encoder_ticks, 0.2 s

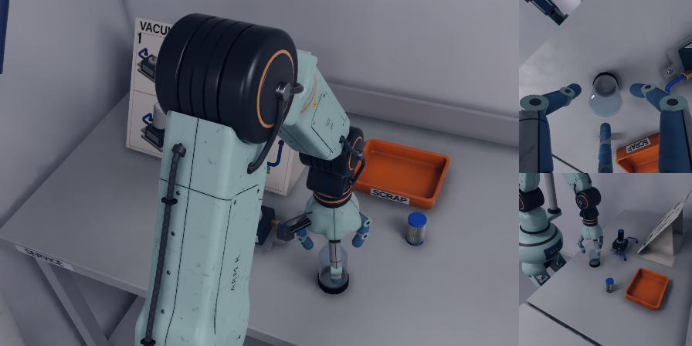R joints 3 15 125 0 32 -27, 374 -20 85, 0 0 -100, 91 41 0, 80, tips 0 -48 146, 42 24 146, -41 24 146. Torso joints 280. Base. Camera -214 -246 917, 61 37 -70, 43 -90 -10
2080,2218,3467,2053,2417,1735,80,0,-48,146,42,24,146,-41,24,146,280,0,0,2048

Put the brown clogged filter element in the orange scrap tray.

2078,2188,3456,2052,2461,1739,80,0,-48,146,42,25,146,-41,24,146,280,0,0,2048
